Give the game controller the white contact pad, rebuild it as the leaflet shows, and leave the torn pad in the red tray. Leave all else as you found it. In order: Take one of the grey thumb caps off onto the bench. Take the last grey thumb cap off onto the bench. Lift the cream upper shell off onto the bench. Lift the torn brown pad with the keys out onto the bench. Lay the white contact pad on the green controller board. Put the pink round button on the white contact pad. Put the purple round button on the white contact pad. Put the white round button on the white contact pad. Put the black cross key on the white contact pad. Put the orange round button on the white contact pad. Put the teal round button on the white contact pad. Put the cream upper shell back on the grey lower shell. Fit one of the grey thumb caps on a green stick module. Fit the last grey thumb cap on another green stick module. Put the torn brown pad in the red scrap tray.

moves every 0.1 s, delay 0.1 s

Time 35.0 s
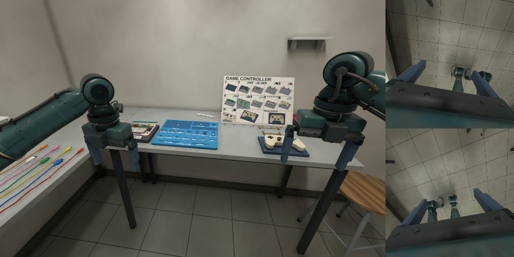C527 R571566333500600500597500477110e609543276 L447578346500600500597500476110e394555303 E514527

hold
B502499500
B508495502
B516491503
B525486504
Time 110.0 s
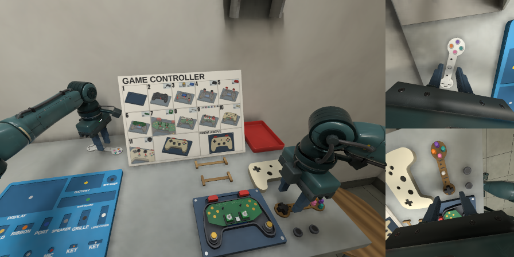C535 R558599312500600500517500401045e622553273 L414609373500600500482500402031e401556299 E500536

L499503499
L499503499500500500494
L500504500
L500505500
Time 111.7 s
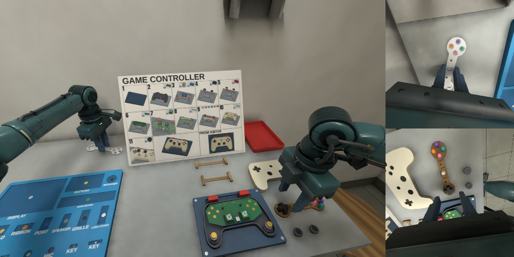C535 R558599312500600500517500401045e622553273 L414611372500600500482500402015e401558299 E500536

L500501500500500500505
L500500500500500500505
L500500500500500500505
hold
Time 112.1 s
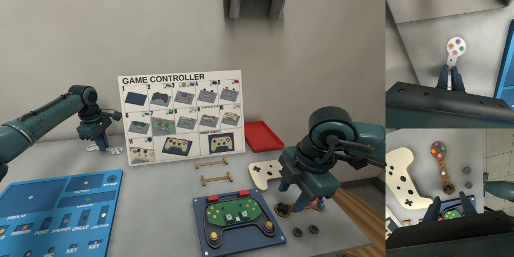C535 R558599312500600500517500401045e622553273 L414612372500600500482500402006e401558299 E500536

L500500500500500500497
L500500500500500500523
hold
hold
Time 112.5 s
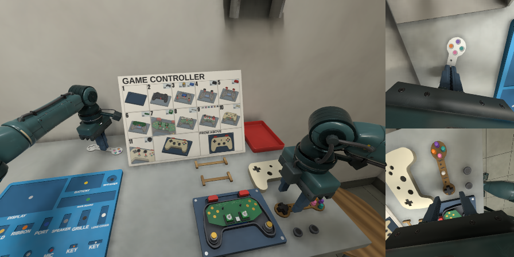C535 R558599312500600500517500401045e622553273 L414612372500600500482500402008e401558299 E500536

hold
hold
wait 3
L500501500
hold
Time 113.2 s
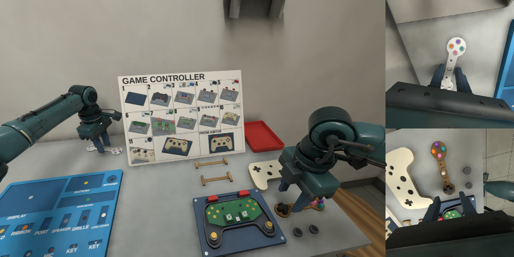C535 R558599312500600500517500401045e622553273 L414612372500600500482500402028e401558299 E500536

L500501500
L500501500
L499501500
hold
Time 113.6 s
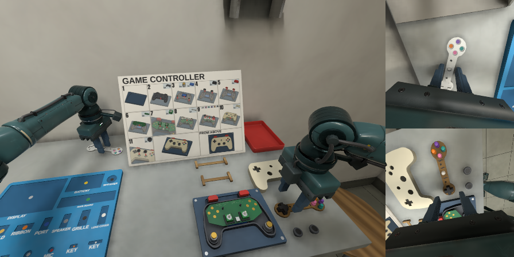C535 R558599312500600500517500401045e622553273 L414612372500600500482500402028e401558299 E500536

L500500500
hold
L500500500500500500496
hold
L500500500500500500496
L500500500500500500496
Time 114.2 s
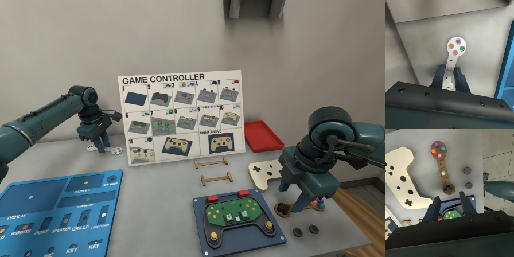C535 R558599312500600500517500401045e622553273 L414612372500600500482500402024e401558299 E500536

L500500500500500500496
L500500500500500500496
hold
L500500500500500500496
L500500500500500500505
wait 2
R505501501500500500497 L500498500
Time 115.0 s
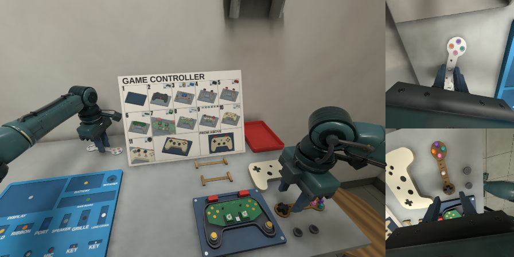C535 R558599312500600500517500401045e622553273 L414612372500600500482500402019e401558299 E500536

R510501502500500500496 L500495500
R514501503500500500496 L500493500
R517501504 L500491499
R519501505500500500496 L499488496
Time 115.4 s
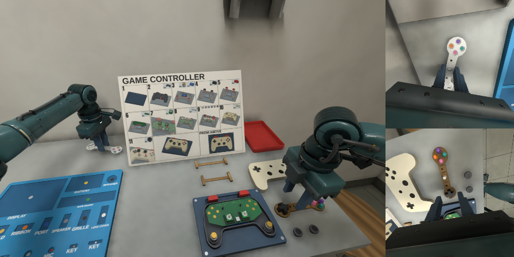C535 R562600313500600500517499401038e623552270 L414610372500600500482500402019e401557299 E500536

R520501505 L499484492
R519501504500500500495 L498480489
R519501504 L499478486
R519501503500500500496 L505484478e481495486
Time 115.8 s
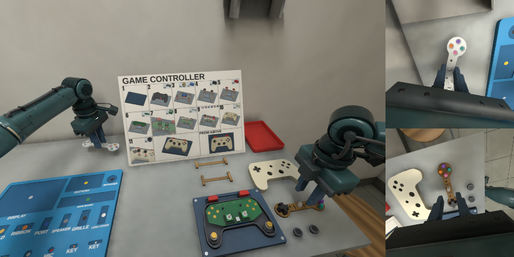C535 R571600315500600499517499401029e626551265 L413603369500600501482501402019e397555296 E500536

R519501503 L512491469
R516501503500500500497 L515495465
R512500503 L515496465
R506500502 L514497466
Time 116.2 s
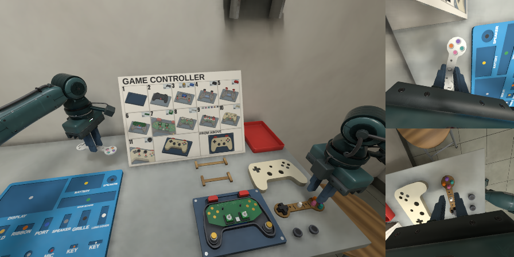C535 R579601317500600499517499401022e628550260 L417598357500600501482501402019e388555289 E500536

R502500500 L514496467
L515495467
L517495467
L524497475499498500500
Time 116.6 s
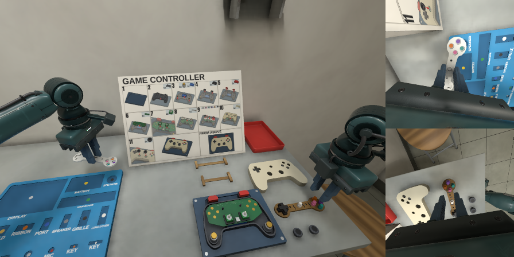C535 R580601317500600499517499401022e629550259 L424596342500600501482501402019e381556282 E500536

L532499485499495500500e507500509
L536500490499495500500
L536499491500495499500
L536499491500495499500
